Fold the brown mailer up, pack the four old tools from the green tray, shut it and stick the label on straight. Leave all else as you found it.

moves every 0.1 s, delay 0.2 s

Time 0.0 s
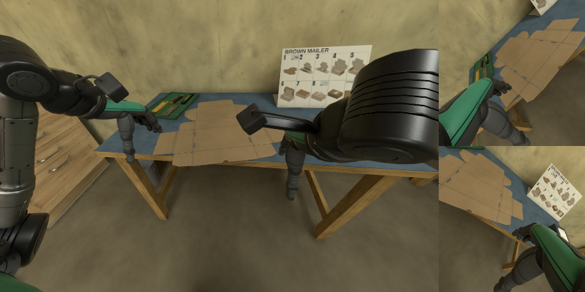C541 R529563299500600501524499597096t515488623i521606624m504606625r487607622l472604602e597552255 L446555319500600500477500403096t515512623i521394624m504394625r487393622l472396602e391571270 E513527

hold
R500496499 L500496499e498495498
R500488499501500500500e496496497 L500488499501500500500e494484495
R500478498e493490495 L499478498e492472492
R499472498e493483493 L499472498e492465492
R499470499e494476492 L500470499e493463492
R500474500e494479491 L500473500e494465491
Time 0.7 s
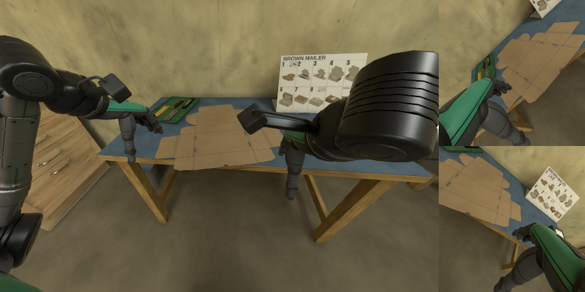C540 R529562301500600502524499597096t515488623i521606624m504606625r487607622l472604602e597556257 L446554321500600501477501403096t515512623i521394624m504394625r487393622l472396602e390571272 E513527

R501477500e494483491 L500477500e494468491
R501481501e494486491 L500481501e494471491
R500485501499500500500e492491491 L501485501e494474490
R500493501e493497491 L501493501e495480490
L500498501500500500500e496490493
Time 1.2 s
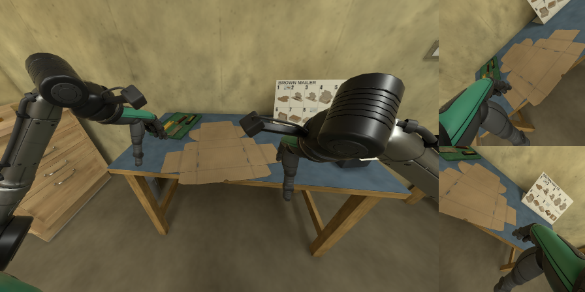C536 R531565308500600501524499597096t515488623i521606624m504606625r487607622l472604602e595561259 L448557328500600500477500403096t515512623i521394624m504394625r487393622l472396602e389569275 E513527

R500502500
L500500501
L500499500500500500500
hold
R507502499501497500500 L506501496501502500500e497497498
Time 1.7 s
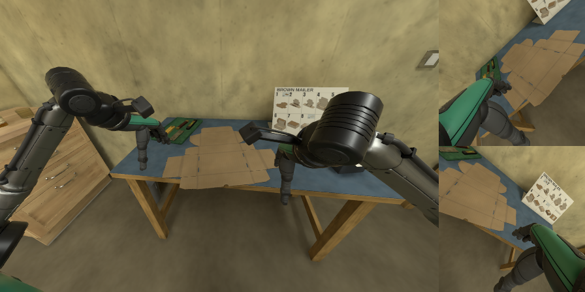C535 R532569310500600501524500597096t515488623i521606624m504606625r487607622l472604602e594564259 L449561330500600500477500403096t515512623i521394624m504394625r487393622l472396602e387568274 E513527

R530512499504488501500 L524512486503507498500e493497492
R553522499506480501500 L542522478505512497500e497506491
R566527497507475501500 L553527478506514497500
R566527497508474501500e549475398 L557525485507514497500
R564527498508473502500e537454403 L558528491506514496500
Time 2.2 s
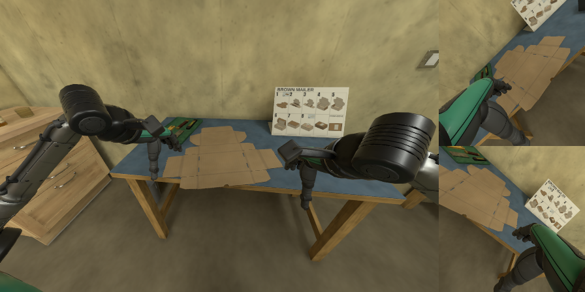C535 R545574310499600505505495600096t515488623i521606624m504606625r487607622l472604602e605566244 L460567325503600504466505406096t515512623i521394624m504394625r487393622l472396602e386568271 E513527

R562526499508474502500 L557529491506514496500
R558524499507476502500 L554530488506514496500
R554521500507479502500 L552529484506513497500
R539514501506486501500 L552531477505513497500
R520506501 L553533470506513496500
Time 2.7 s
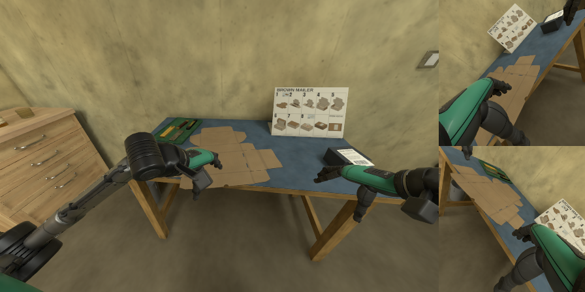C535 R576588309492599515463483591096t515488623i521606624m504606625r487607622l472604602e621546203 L488581319510599513445517418096t515512623i521394624m504394625r487393622l472396602e396579275 E513527

R504501500501498500500 L539526474505510497500
L518512486
hold
R500500500
L500500501
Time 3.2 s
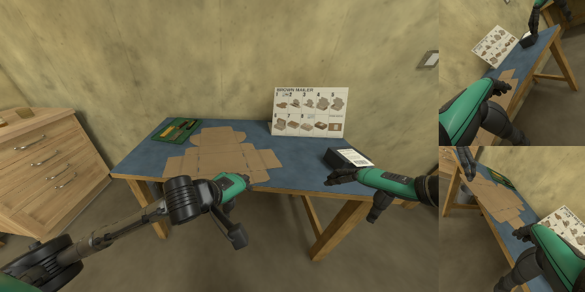C535 R583590309490598519455479587096t515488623i521606624m504606625r487607622l472604602e621540199 L506592309516597518434524428096t515512623i521394624m504394625r487393622l472396602e405589273 E513527

hold
B504500504
B510500509
L500500501 B517500516
B523500521
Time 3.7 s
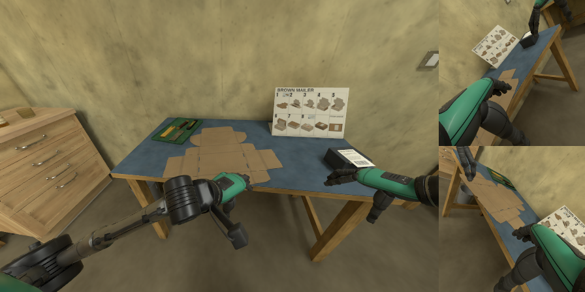C535 R583590309490598519455479587096t515488623i521606624m504606625r487607622l472604602e621540199 L506592310516597518435524428096t515512623i521394624m504394625r487393622l472396602e406589273 E513527

B529500527
B534500532
B539501536
B542501539
B544501541
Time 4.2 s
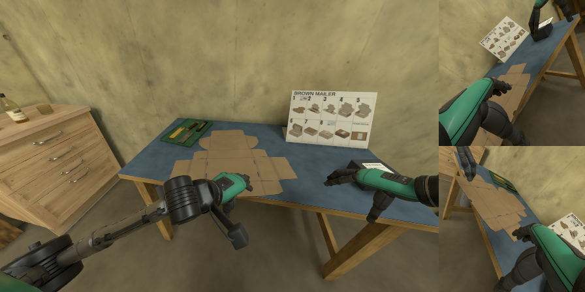C535 R583590309490598519455479587096t515488623i521606624m504606625r487607622l472604602e620540196 L506592310516597518435524428096t515512623i521394624m504394625r487393622l472396602e406589272 E513527

B546501542
B547501542
B545501542
B543501541
B541501538
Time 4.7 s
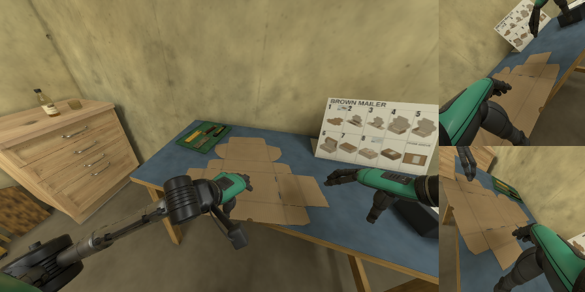C535 R583590309490598518455479587096t515488623i521606624m504606625r487607622l472604602e620540195 L506592309516597518435524428096t515512623i521394624m504394625r487393622l472396602e406589272 E513527

B538500534
B532500530
B527500525
B521501520
R499498498 B515500514
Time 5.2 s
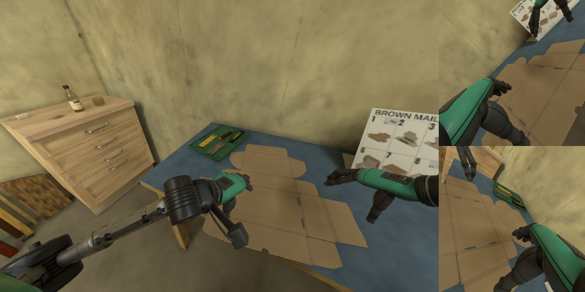C535 R583591309490598518455479587096t515488623i521606624m504606625r487607622l472604602e620540196 L506592309516597518435524428096t515512623i521394624m504394625r487393622l472396602e405588271 E513527

B508500508
hold
hold
hold
hold
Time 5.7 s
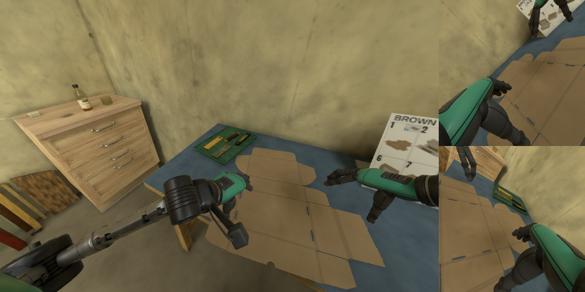C535 R583590309490598518455479587096t515488623i521606624m504606625r487607622l472604602e621540199 L506592309516597518435524428096t515512623i521394624m504394625r487393622l472396602e405589272 E513527

hold
E497502
E479515
E450536
E424555
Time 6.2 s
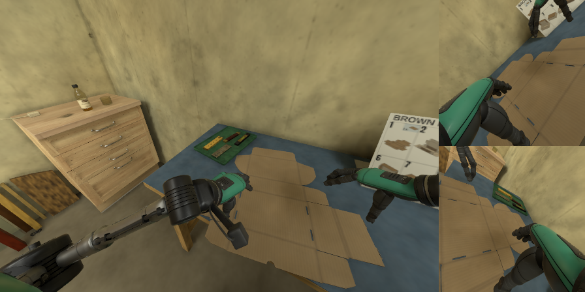C535 R583590309490598518454479586096t515488623i521606624m504606625r487607622l472604602e621540200 L505592309516597518435524428096t515512623i521394624m504394625r487393622l472396602e405589272 E513527

E415561
E432549
hold
hold
hold
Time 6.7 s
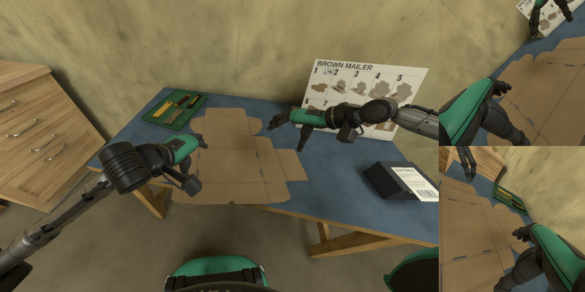C550 R550585337484598514428479567096t515488623i521606624m504606625r487607622l472604602e622534246 L476587311509597522462524411096t515512623i521394624m504394625r487393622l472396602e394583243 E494541

hold
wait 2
R497501500500499499500m500499500 L502502498
R482508499502491496500t500501500i500499500r500499500l500499500 L513513492500501500500
R464515498504482493500i500498501m500498500r500498500l500499501 L525526484500502500500
R453520498505477491500t500508502i500496501m500497500 L532533477500503500500
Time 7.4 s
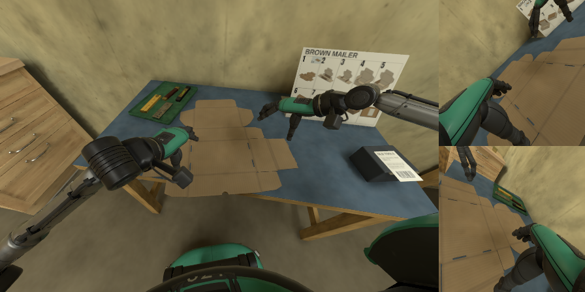C551 R545584339484598513426479563096t515488623i521606624m504606625r487607622l472604602e621535251 L473586310508597523466524409096t515512623i521394624m504394625r487393622l472396602e394583239 E491543

R452520499505476490500t500501501i500499501m500498500r500498500l500498501 L531533472500503500500
R452521498505476490500l500499501 L529531468500503500500
R451520497505476491500t500499500i500499500m500499500r500498500l500499501 L526527468500503500500
R451520496505476491500i500499500r500499500 L517517478
R455519497504478491500
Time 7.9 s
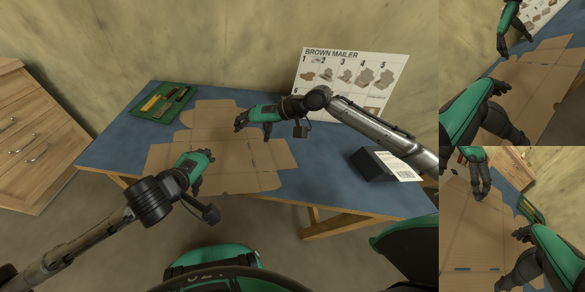C551 R524594338494599516406489531096t515491624i521603625m504603625r488604622l472602603e608559266 L487601299509597522462524411096t515512623i521394624m504394625r487393622l472396602e400590232 E491543

R471513498503486494500
R488505500
R499500500501499500500
R501499499
hold
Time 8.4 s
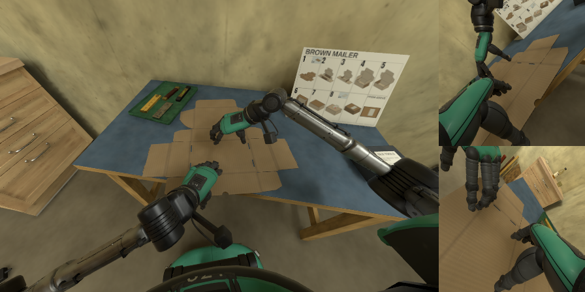C551 R507602337501598521400500502093t515492624i521597627m504602625r488603622l472601604e594568278 L491605293510597522461524411096t515512623i521394624m504394625r487393622l472396602e403592229 E491543

hold
hold
L499500500
hold
hold
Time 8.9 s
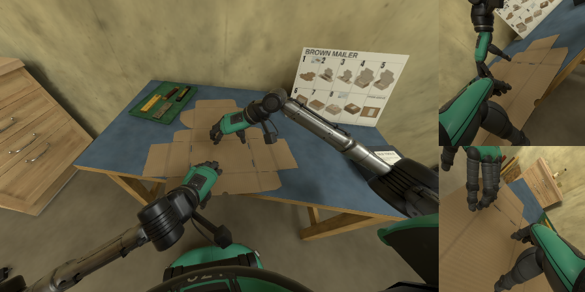C551 R507601337500598521400500501093t515492624i521597627m504602625r488603622l472601604e594568278 L491605294510597522461524411096t515512623i521394624m504394625r487393622l472396602e402592229 E491543

hold
Lm500501500
Li498500500m500515500r500508501l500501501
Li496500500m500547485r500538496l502520507
Li495500500m501555465r502563471l505552498
Lm502541453r502553450l507562471
Li498500500m502517465r502525452l505540452
Lr501504474l502513464
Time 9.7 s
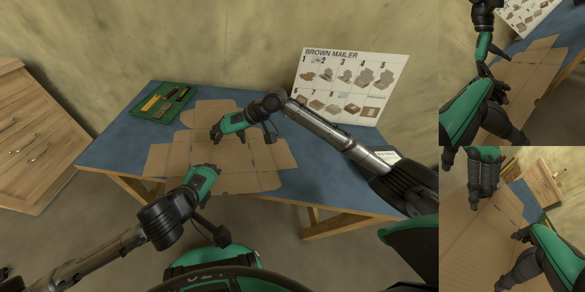C551 R507601338500598521400500501093t515492624i521597627m504602625r488603622l472601604e594568278 L491605294510597522461524411079t515512623i517394624m504440610r487435615l474421609e402592229 E491543

Ll500500483
Lr500500498
R500504500 L500502500501501499500t500495501i500504501r500500498l500499497
R499513500 L500505500502502499500
R498520500 L500508499503503499500t500491501i500508501
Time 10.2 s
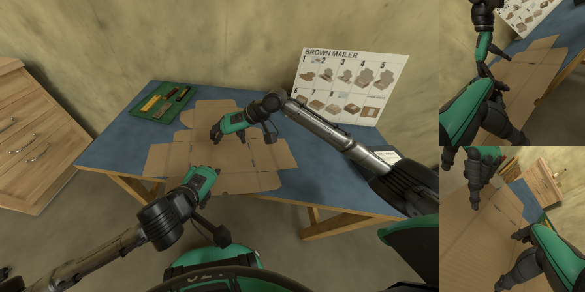C551 R507601338500598521400500501093t515492624i521597627m504602625r488603622l472601604e594568278 L491605294510597522461524411071t515512623i515394624m506457575r490460567l478462561e402592229 E491543

R498522500 L501508499503504498500i500507501
R498521500 L501509499503504498500t500490500i500511498
R498521500 L501509499504504498500t500490496i500512491
R499517500 L501509499504504498500t500488489i500512487
R500509499 L500508499503504498500t500488483i500511485
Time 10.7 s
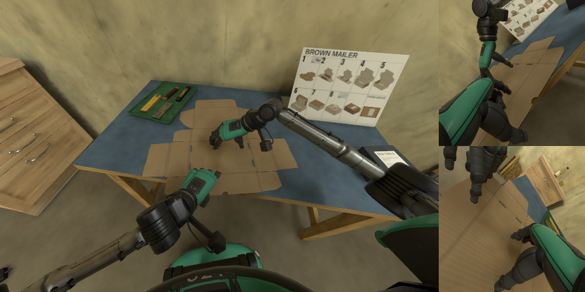C551 R506610338500598521400500501093t515492624i521597627m504602625r488603622l472601604e593571276 L491609294513596526457529415054t515501624i515407625m506457575r490460566l478461560e398590226 E491543

Ri500505499 L500506499503503499500t500492488i500504493
Ri501506498 Lt500496492i500503495
R500501500 Lt500498500i500501500m500500499
Ri501504499 L500500500t500491499i501510497m500500497r500499498l501500498
Lt500498500i500501500m500500499r500499500l501500500
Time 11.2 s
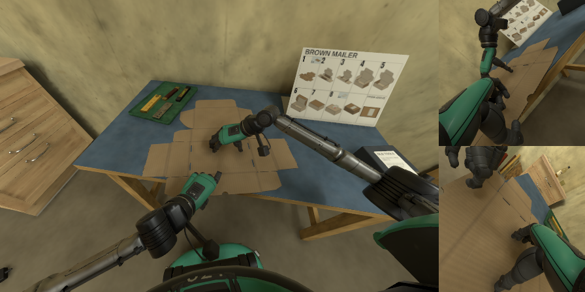C551 R506614338500598521400500501094t515492624i520600626m504602625r488603622l472601604e593572275 L492612294517594530453534419029t516484608i516422609m506457575r490460566l478461560e396588223 E491543

L500500500t500501498i500498499m500500501r500500501
Ll500500501
R500502500
R500505500
R500507500i500499500
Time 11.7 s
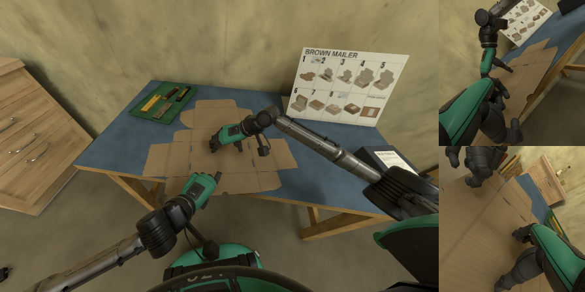C551 R506615338500598521400500501096t515492624i521604625m504602625r488603622l472601604e593572275 L492612294517594530453534419026t516482607i516424607m506457574r490460566l479461560e396588223 E491543

R500510500
R500513500
R501515500
R501516501i501499500
Ri501499501
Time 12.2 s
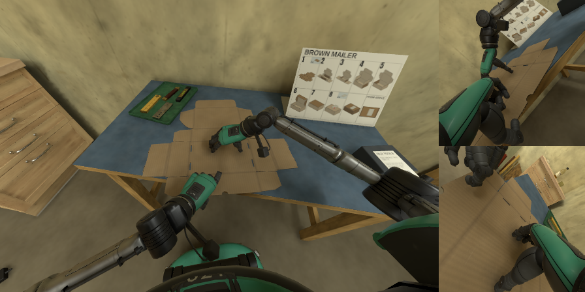C551 R506615338499598522400498501096t514490624i521603625m504602625r488603622l472601604e593572276 L492612294517594530453535419027t516483606i516423607m506457574r490460566l479461560e395588224 E491543

Ri502499501
Rt502503501
Rt502502501i501498501
R502517501t501508502i501495501m500498500 L500502502
R502518501t501517503i500491502m500496500 L500513502501500499500
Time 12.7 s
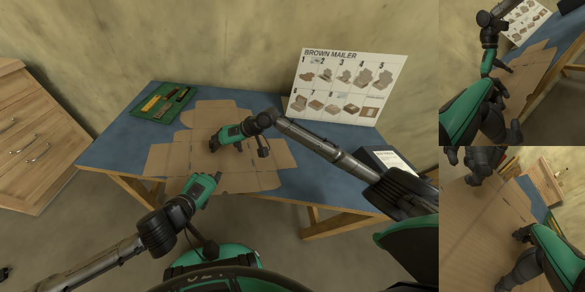C551 R506615338499598522400498501096t514489623i520602625m504602625r488603622l472601604e593573276 L492613294517594530453535419027t516483606i516423607m506457574r490460566l479461560e395588224 E491543

R502520501t501522504i500489503m500494501 L499524503502500498500
Rt501515504i501491503m500497501 L498522509502500498500
Rt502511503i501494502m500499501 L498512517e500499507
Rt502508502i501496501 L498503523
R502520502t502507502i501498501m500501501 L498499523
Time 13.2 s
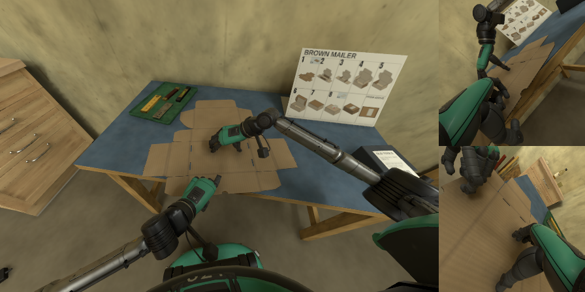C551 R505615339498597523400498501095t513491624i520602625m504600625r488603622l472601604e593573276 L492619295518593532454537419027t516483606i516423607m506457574r490460566l479461560e395589221 E491543

R502521502498500498500t502506502 L498491516500497500500
Rt502506501i501499500m500502500 L498481510500493500500
Rt502505501i501500500 L497475509500488500500
Rt502508503i501498501 L496473513499484500500
Rt502506503i501499501 L495473517499482500500
